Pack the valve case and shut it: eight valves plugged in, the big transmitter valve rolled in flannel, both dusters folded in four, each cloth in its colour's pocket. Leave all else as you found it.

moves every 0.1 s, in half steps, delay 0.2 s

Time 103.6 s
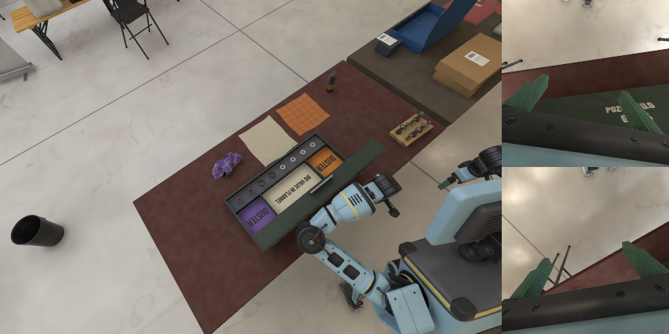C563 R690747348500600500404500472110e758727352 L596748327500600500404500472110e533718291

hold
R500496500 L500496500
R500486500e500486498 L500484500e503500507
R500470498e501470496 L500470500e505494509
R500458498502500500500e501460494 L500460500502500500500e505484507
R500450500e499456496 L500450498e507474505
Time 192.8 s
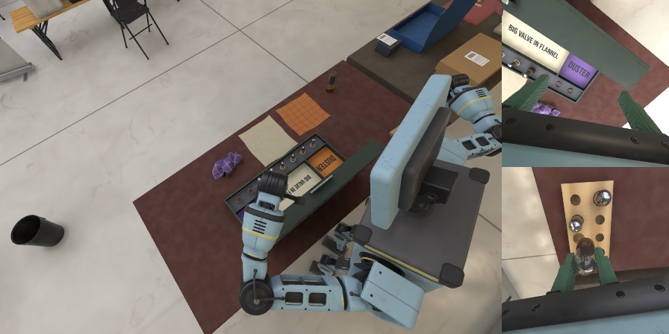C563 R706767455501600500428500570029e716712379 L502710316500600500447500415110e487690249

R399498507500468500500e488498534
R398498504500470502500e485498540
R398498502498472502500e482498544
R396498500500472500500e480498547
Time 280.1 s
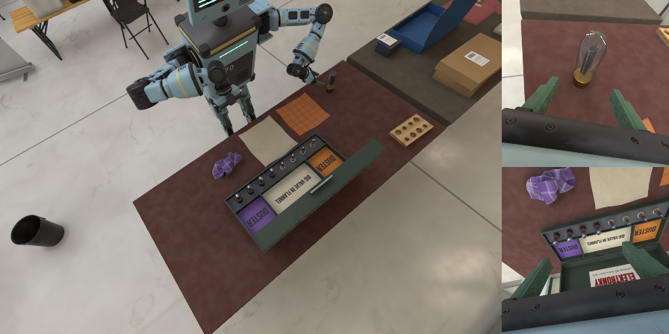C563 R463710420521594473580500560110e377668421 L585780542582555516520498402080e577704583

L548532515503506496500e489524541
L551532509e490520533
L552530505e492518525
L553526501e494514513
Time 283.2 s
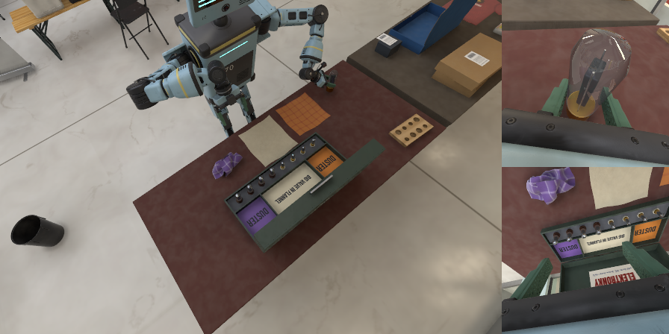C563 R464710420521594473580500560110e377668421 L607791547586550511513500401049e574712596

L478458484495492519500
L462466473493490527500
L448468460493490529500
L436468448493490529500
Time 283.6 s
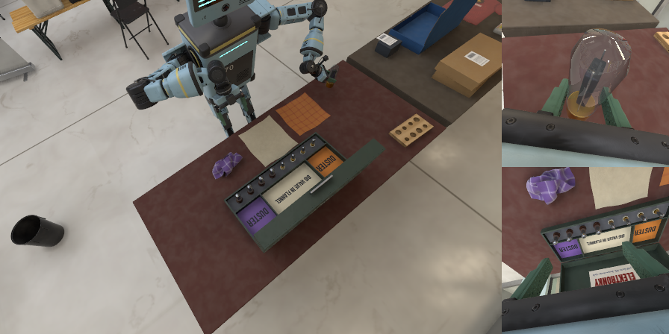C563 R463710420521594473580500560110e377668421 L604780545581557513516499401049e572707602

L427472441493488529500e517486450
L424476436493488529500e517486436
L422480436493490527500e516490432
L420484435494490525500
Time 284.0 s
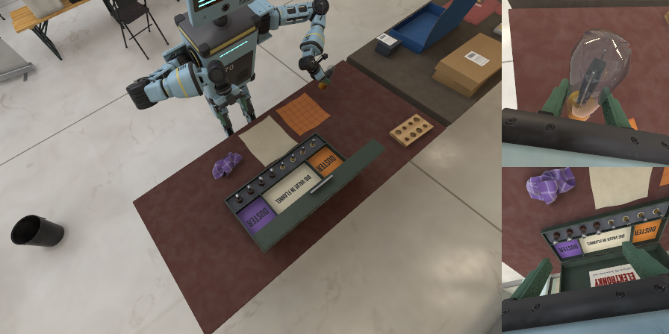C563 R463710420521594473580500560110e377667421 L591773535566574515524498403049e575705595

L420486435494490525500
L418488433493490527500
L414494432493490527500
L415496430491490527500
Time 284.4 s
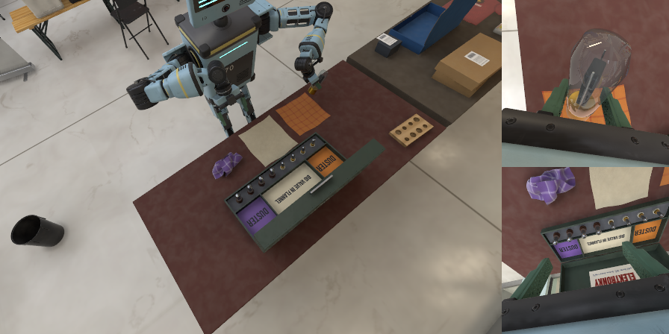C563 R463710420521594473580500560110e377668421 L574770521549586515532498405049e578703581

L419500431489490529500e495504436
L419506431487490528500e494506442
L418508433485492526500e491512446
L418512433486494524500e489520445
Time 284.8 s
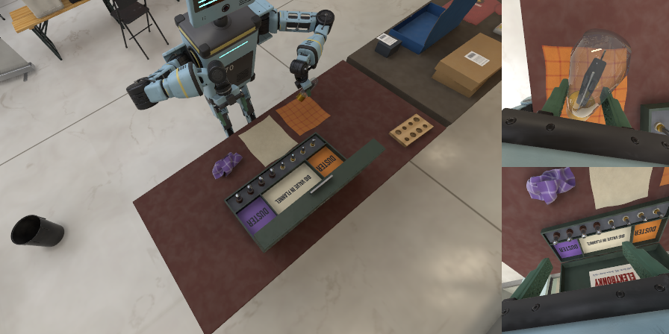C563 R463710420521594473580500560110e377668421 L556769506529595512539500408049e578705565

L421514431486492524500e485522447
L418518433486492522500e483526444
L420518433486494522500e479526446
L420520433488494522500
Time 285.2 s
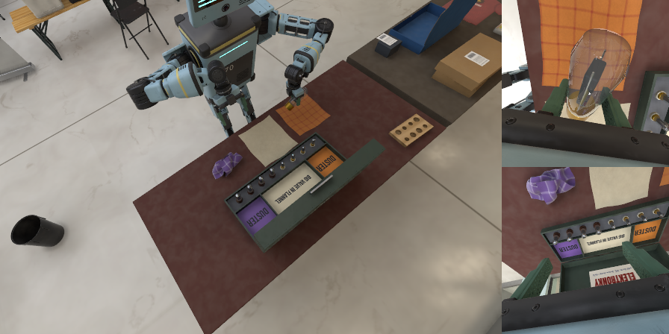C563 R463710420521594473580500560110e377668421 L538771491510599503545498411049e575708553

L423518432486492522500
L420526433486492524500
L420528433486492524500
L424530436484492524500
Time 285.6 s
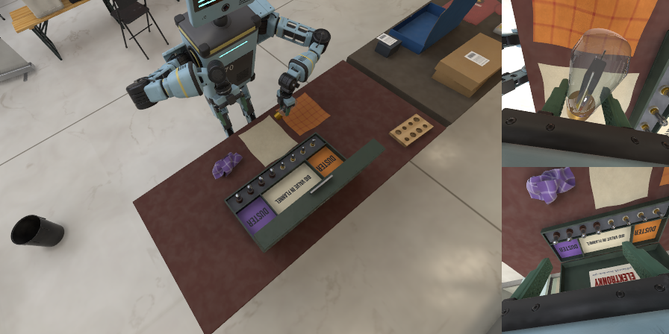C563 R463710420521594473580500560110e377668421 L519776474492599493551498414049e568717539

L426530436483492526500e470542472
L432530446483492527500e474542483
L445528456483492527500e480544497
L459530466484492524500e486544508
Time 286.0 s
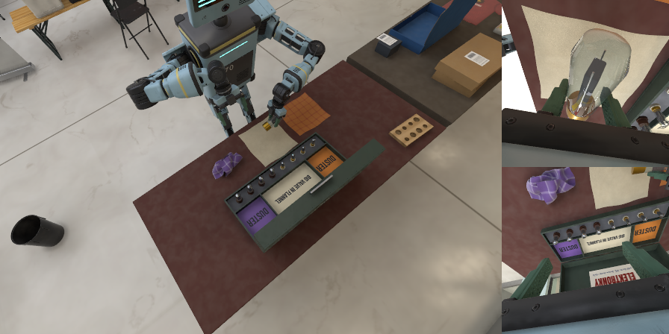C563 R463710420521594473580500560110e377668421 L504782462476596483556499417049e563724533

L476530477487492518500e488538512
L484534487492496511500e488530508
L489538492e488522500
L491540494
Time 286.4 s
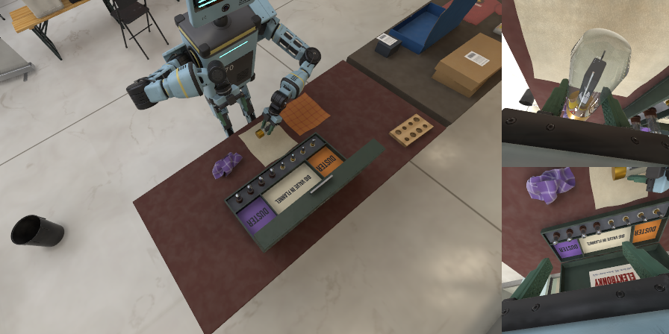C563 R463710420521594473580500560110e377668421 L494788454462588471561500420049e559733533

L495536493500500500500
L497538495
L496538499
L498532500
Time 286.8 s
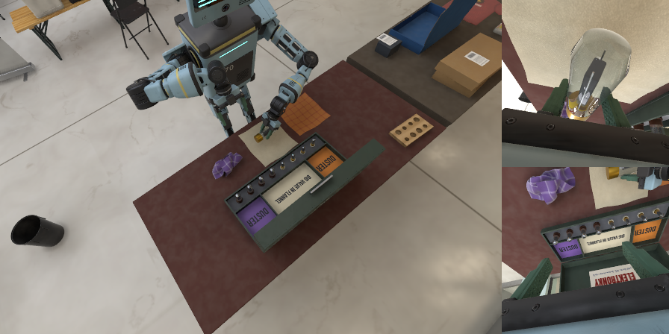C563 R463710420521594473580500560110e377668421 L492797452460586469561500421049e556738533

L500520500
L500510500
L500502500
hold
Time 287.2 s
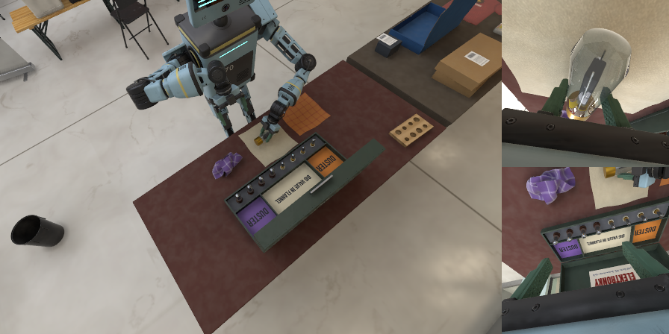C563 R463710420521594473580500560110e377668421 L492804452460587470561500421049e554741533

hold
L500502500
hold
L500502500
hold
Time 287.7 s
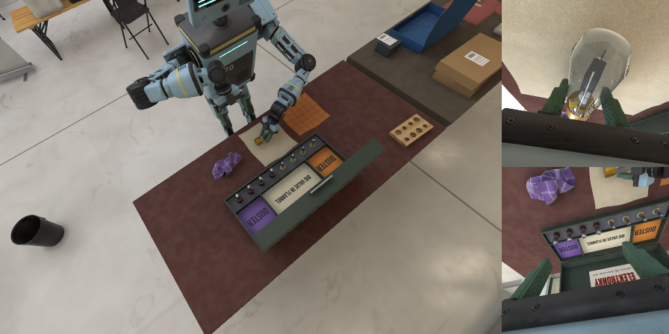C563 R463710420521594473580500560110e377668421 L492804452460587470561500421049e554742533

hold
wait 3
L500500500500500500514
L500500500500500500507
hold
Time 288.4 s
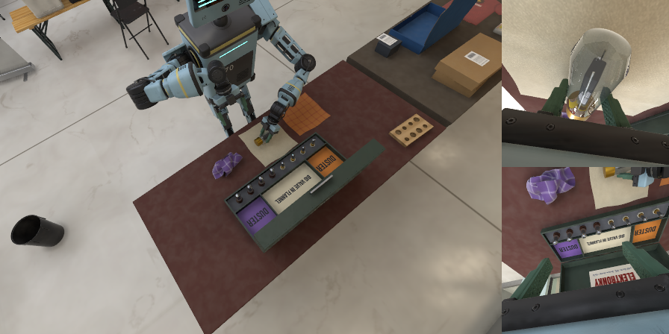C563 R463710420521594473580500560110e377668421 L492805452460587470561500421049e554742533

hold
L500500500500500500508
hold
hold
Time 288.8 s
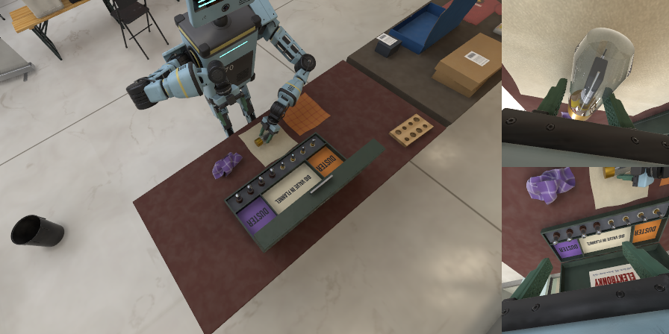C563 R463710420521594473580500560110e377668421 L492805452460587470561500421065e554742533

hold
L500500500500500500508
hold
hold
hold
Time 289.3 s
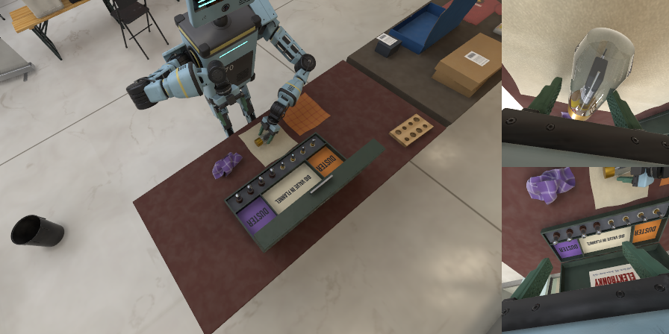C563 R463710420521594473580500560110e377668421 L492805452460586470561500421072e554742533

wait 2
R499510506500494502500 L506480503500500500503
R496522513501486504495 L509456506500500500495
R492534521503478505500 L516430511500500500495
R491544527503472507495 L523420520502500498495
R493548529503468507495 L533442534508500491500e532454514
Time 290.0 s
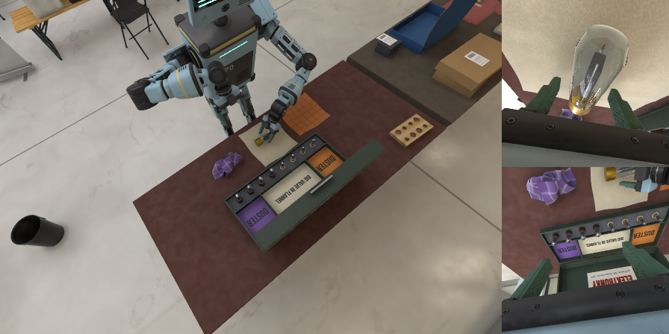C563 R463712421521594474577501564109e376669421 L493800452460586469561500421069e556740533

R497548530503468507500 L536478549513500482495
R495550530505468509494 L531498568518500477500
R495552528505468509500 L522504583521500475495
R495550528503470507496 L511504585521500473500
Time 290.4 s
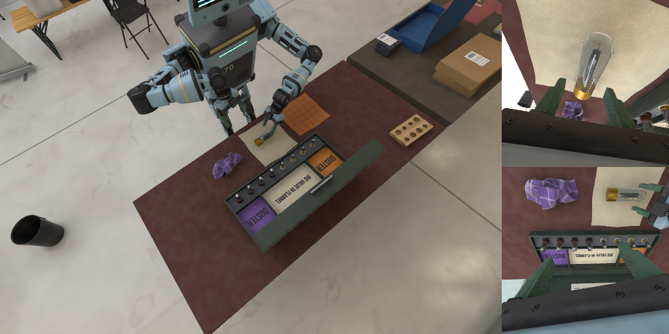C563 R462722427521596481560503580100e375673419 L499788460466590474561500421060e562731537

R497550530503470507500e509516493 L498508581521502471495
R499552530503468509495e514514492 L486526569521500473500
R499556530503468509500e516518491 L476544555521500475495
R499554528503468507496e517518493 L477548539516500480500
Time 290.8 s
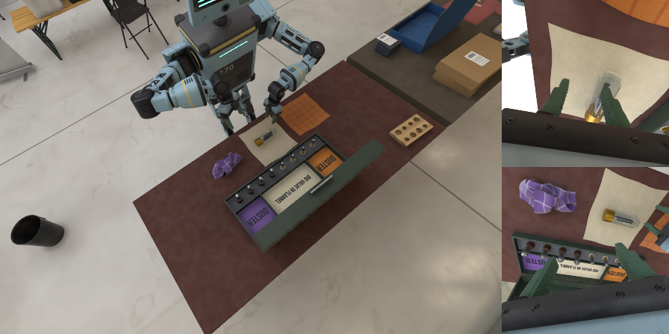C563 R461733434519597488540503592090e376678418 L502789478485598488561500421050e565728538

R499556528505468507500e519518493 L483546527510500488500
R499554530505470507495e521518494 L491526515
R501556531503470509500e526524490
R501556529503468509495e532524491
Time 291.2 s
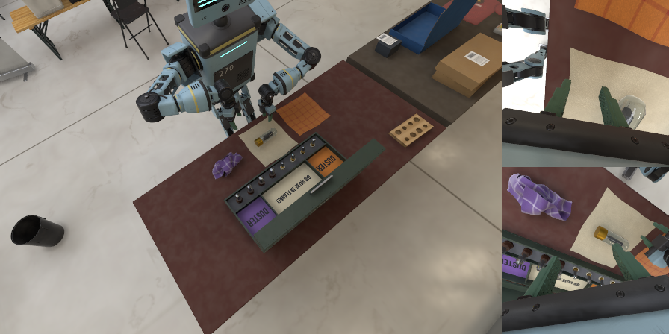C563 R460745440515599495516503599081e380682416 L497799487499600499561500421045e559732532

R501558529503468507500 L500498498500500500503
R501558529503470507495
R500556533501468506500
R506556534499468504495
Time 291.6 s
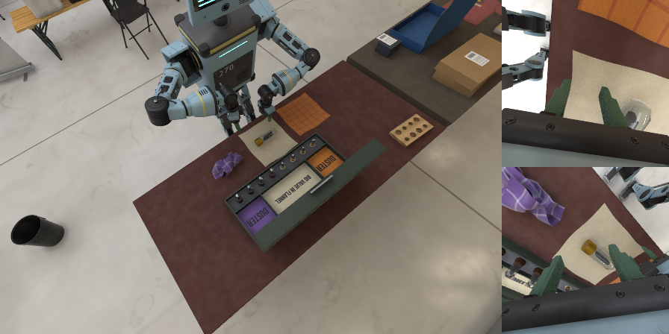C563 R461758446510599500492501600071e387687414 L497800487500600500561500421045e559732532

R508558536497468504500 L500500500500500500503
R510560536497468506495 L500500500500500500503
R510562534497468506500e559528502 L500500500500500500496
R509564530499468504495e554530503
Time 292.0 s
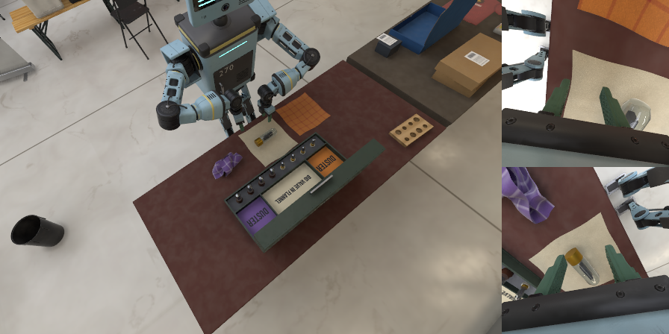C563 R461770454506600501469500595061e396693413 L497800487500600500561500421048e559732532

R508568526499468504500
R505576517497474504495
R503576507498480502500
R500568502500488502500
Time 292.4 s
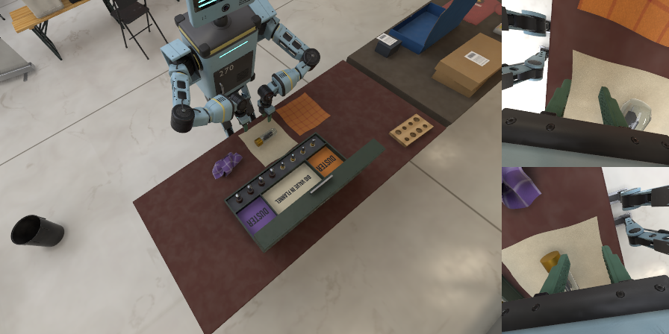C563 R463785461501600501447499585051e408700414 L497800487500600500561500421044e559733532

R498552500
R500528500
hold
R500500500500500500503
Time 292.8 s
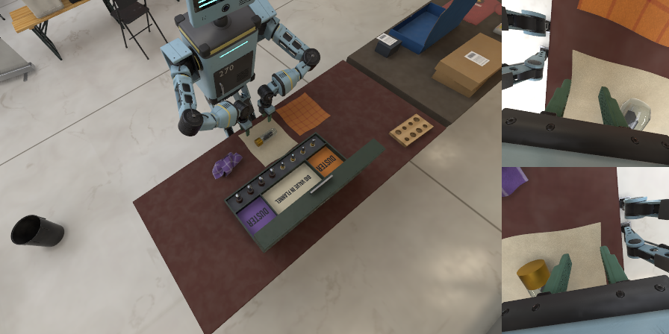C563 R464799461500600500438500579046e412709415 L497800487500600500561500421044e559733532

hold
R500500500500502500495
hold
hold
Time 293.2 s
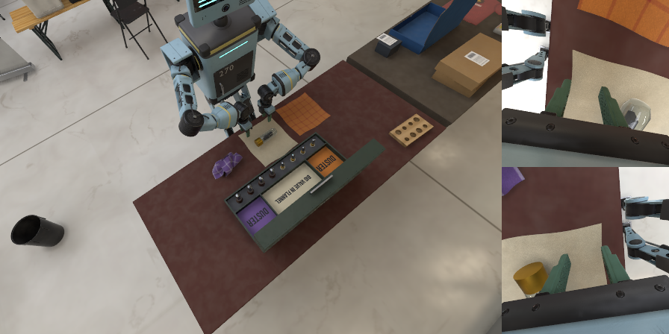C563 R464800462500600500438500579049e413710415 L497800487500600500561500421044e559733532

R500500500500542500500
R500500500500586500500
R500500500500604500500
R500500498500604500500
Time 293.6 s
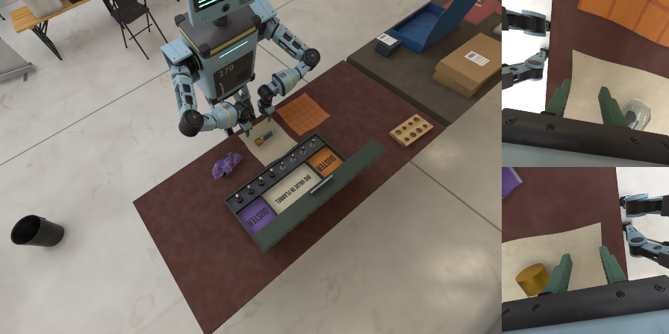C563 R464800462500600500449500586044e412711415 L497800487500600500561500421044e559733532

R500500500500606500500e483524503
R498500500500606500500
R500500500500604500500
R500500500500604500500
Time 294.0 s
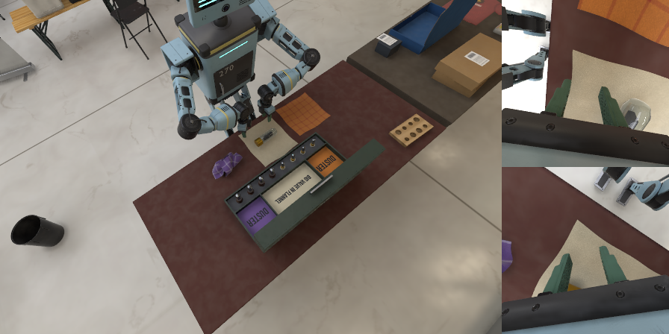C563 R464800461500600500525500597044e408717416 L497800487500600500561500421044e559733532

R500500498498604500500
R500500500500604500500
R500500500500604500500
R500500500500604500500
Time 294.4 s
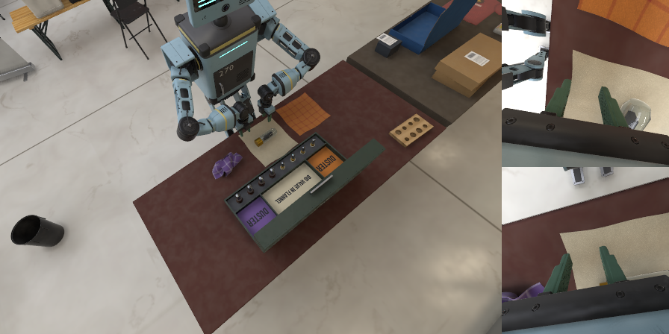C563 R464800461500600500586500551044e404724417 L497800487500600500561500421044e559733532

R500500500500606500500e488524508
R500500500500606500500
R502500500500604500500
R500500500500598500500
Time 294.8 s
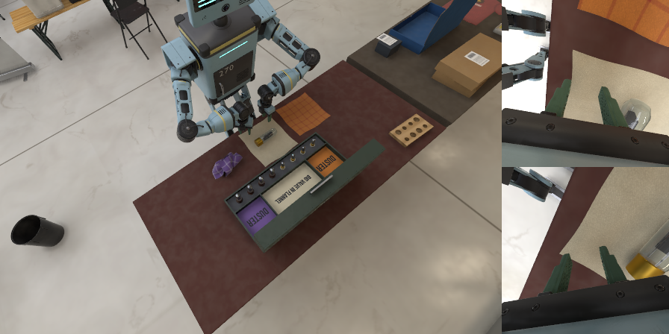C563 R464800461500600500597500475044e401730419 L497800487500600500561500421044e559733532

R500500500500560500500
hold
R502502502498502500500
hold
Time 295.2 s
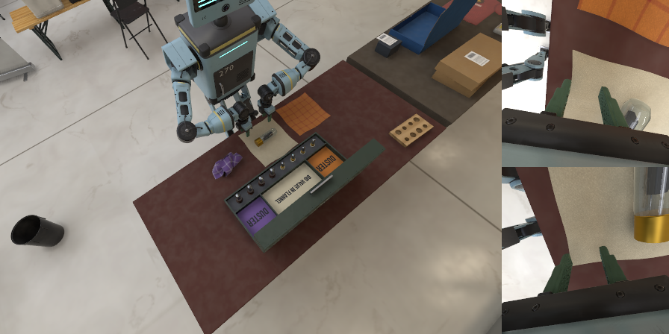C563 R464800461500600501562501422044e398735421 L497800487500600500561500421044e559733532

R500500500500500500500
R498500500 L500502500
R498508500 L500510500
R500518502 L500518502
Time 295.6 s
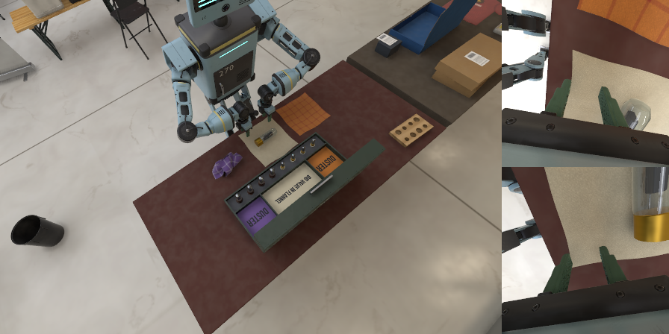C563 R464800461500600500561500421044e398735421 L497800487500600500561500421044e559733532

R500528502 L500528502
R498534502 L500532500
R498528502 L498526500
R500516500 L498516500
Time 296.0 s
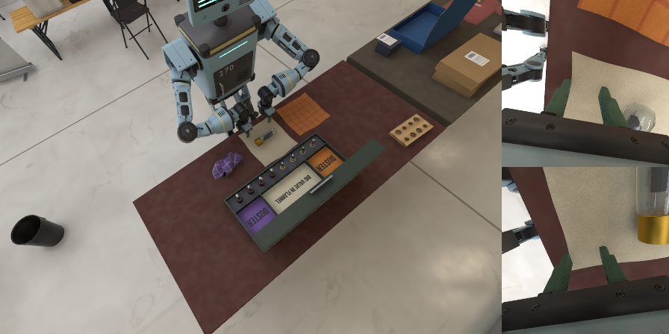C563 R464804462500600500561500421044e398737422 L497803487500600500561500421044e558734532

R500508500 L500508500
R500504500 L502506500
R500504500
hold
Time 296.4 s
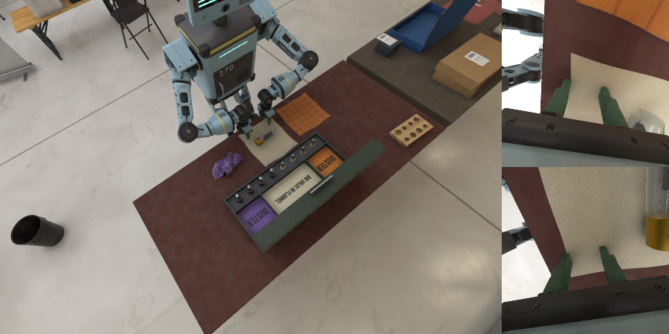C563 R463808462500600500561500421044e398739423 L497808487500600500561500421044e557736533

hold
R500506500
L502504500
R500508500 L502506498
hold
hold
R500508500500500500495 L502506498500500500495
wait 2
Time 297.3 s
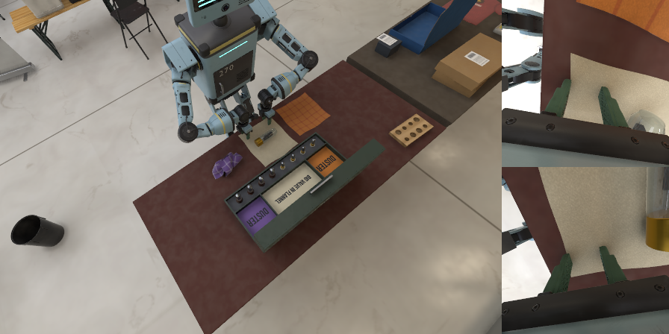C563 R463808462500600500561500421044e398739423 L497808487500600500561500421043e557737533

hold
hold
hold
hold
hold
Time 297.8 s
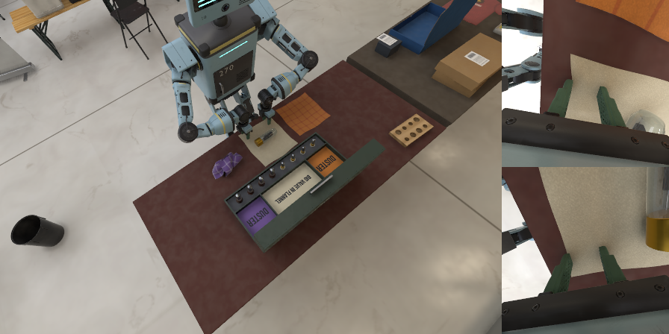C563 R463808462500600500561500421039e398739423 L497808487500600500561500421040e557737533

R500508500500500500495 L502506500500500498495
hold
L502506500500500500500
L502506498500500500497
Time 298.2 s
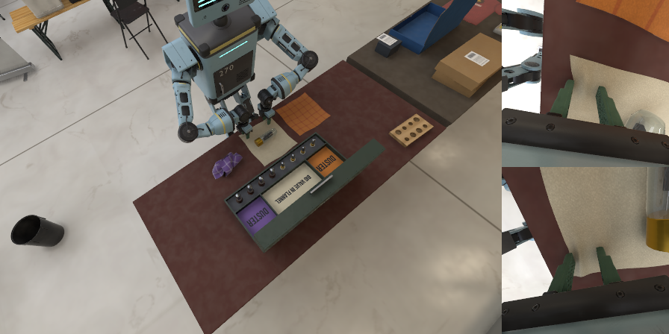C563 R463808462500600500561500421035e398739423 L497808487500600500561500421035e557737532

hold
hold
R498508498500500500495 L502506500500500500497
hold
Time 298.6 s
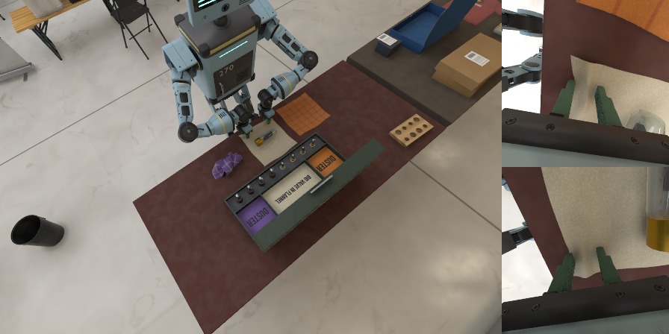C563 R463808462500600500561500421035e398739423 L497808487500600500561500421032e557737532

hold
R500508500500500500497
hold
hold
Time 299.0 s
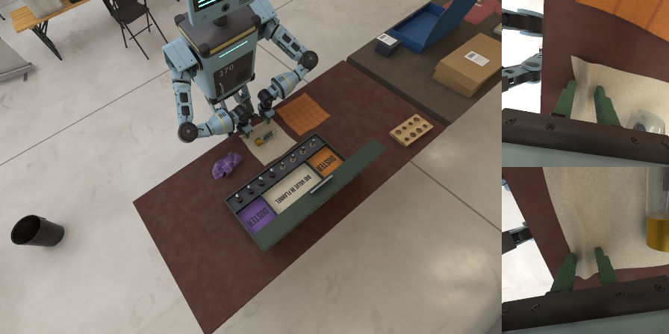C563 R463808462500600500561500421028e398739423 L497808487500600500561500421030e557737532

R498508500500500500496 L502506500500500500495
hold
R498508498
hold
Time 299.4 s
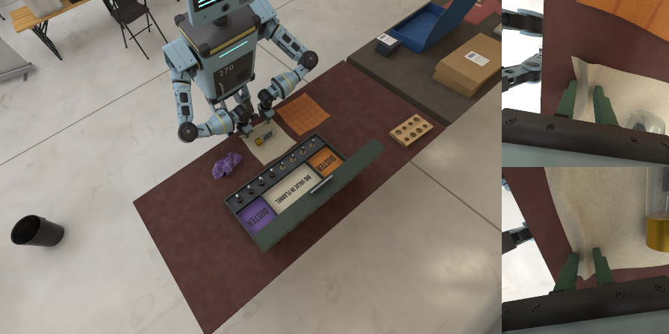C563 R463808462500600500561500421024e398739423 L497808487500600500561500420025e557737532

R498508498500502500495 L502506500500498500495
hold
L502506500500500500497
R498508500
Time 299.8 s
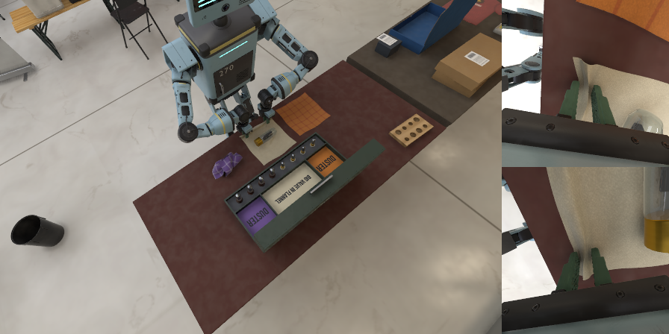C563 R463808462500600500561500421020e398739423 L497808487499600500561500421021e557737533

R498508500500500500495 L502506500500500498497
hold
R498508498500500502497 L502506500500500500497
L502506500500500500492
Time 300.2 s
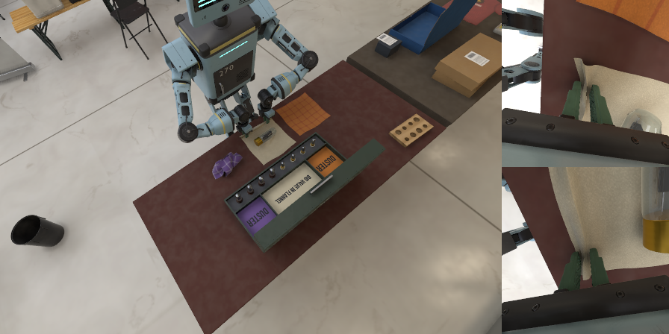C563 R463808462500600501561500421015e398739423 L497808487500600500561500421015e557737533

R498508498500500500497 L502506498502500500497
L502506500
hold
hold
